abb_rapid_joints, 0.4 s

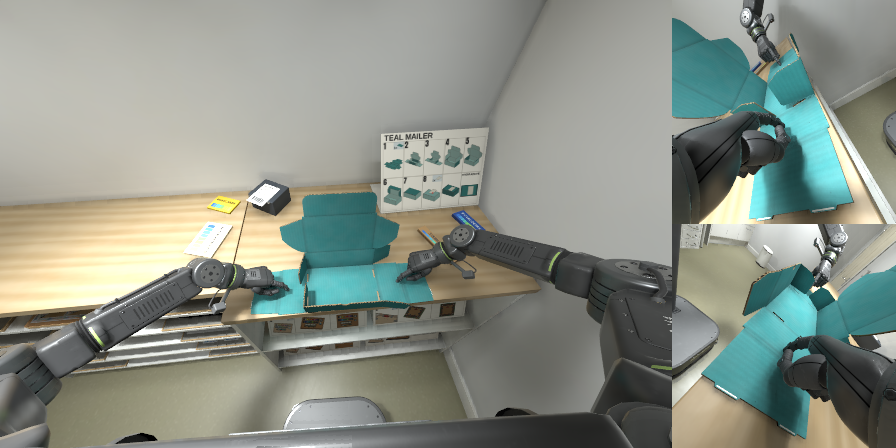R joints 60 55 -95 76 127 -49 -93, 467 -268 867, 0 3 -100, 4 100 3, 0, tips 28 65 79, 24 92 102, 4 33 54, -9 32 49, -18 31 46. L joints 30 55 -59 99 87 -43 -49, 433 179 880, 1 -8 -100, -32 94 -8, 0, tips 27 -66 80, 24 -92 102, 5 -34 54, -8 -31 50, -18 -31 46. Torso joints 842. Base. Head -3 48. Camera 130 -3 1511, 67 -4 -74, -5 -100 0
T_ROB_R: MoveAbsJ [60.4,55.2,-95.1,75.6,127.2,-49.3,-93.1], vmax, fine, tool0;
T_ROB_R: g_MoveTo 0.0;
T_ROB_R: Set_thumb [27.5,65.4,79.4];
T_ROB_R: Set_index [23.8,92.0,101.8];
T_ROB_R: Set_middle [4.4,33.4,54.2];
T_ROB_R: Set_ring [-8.6,31.6,49.2];
T_ROB_R: Set_little [-18.0,31.5,45.8];
T_ROB_L: MoveAbsJ [30.4,54.8,-59.1,99.2,87.4,-42.5,-48.5], vmax, fine, tool0;
T_ROB_L: g_MoveTo 0.0;
T_ROB_L: Set_thumb [27.3,-65.5,79.5];
T_ROB_L: Set_index [24.3,-92.4,101.6];
T_ROB_L: Set_middle [4.8,-34.0,53.6];
T_ROB_L: Set_ring [-8.4,-31.3,49.6];
T_ROB_L: Set_little [-18.1,-31.0,46.1];
Set_torso [842.0];
Set_base [0.0,0.0,0.0];
Set_head [-3.0,48.0];

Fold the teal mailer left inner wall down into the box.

T_ROB_R: MoveAbsJ [60.7,54.8,-96.2,75.7,125.3,-48.2,-91.9], vmax, fine, tool0;
T_ROB_R: Set_thumb [27.6,65.7,79.4];
T_ROB_R: Set_index [23.7,78.0,105.8];
T_ROB_R: Set_middle [4.4,33.4,54.1];
T_ROB_R: Set_ring [-8.6,32.5,49.1];
T_ROB_R: Set_little [-17.8,31.3,46.4];
T_ROB_L: MoveAbsJ [30.9,57.0,-58.9,103.4,68.3,-42.0,-18.5], vmax, fine, tool0;
T_ROB_L: Set_thumb [27.2,-65.2,79.5];
T_ROB_L: Set_index [24.8,-93.0,101.4];
T_ROB_L: Set_ring [-8.5,-31.4,49.6];
T_ROB_L: Set_little [-18.0,-31.0,46.3];
Set_base [0.1,-0.2,0.0];
Set_head [-3.1,48.0];
